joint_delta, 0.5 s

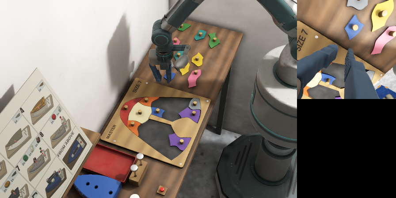R joints -18 37 110 0 36 -90, 506 151 59, -6 -2 -100, -95 -31 6, 22. Torso joints 173. Camera 76 1197 1336, 28 -56 -78, -92 -39 -5

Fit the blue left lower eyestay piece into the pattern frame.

R571495522504478551500
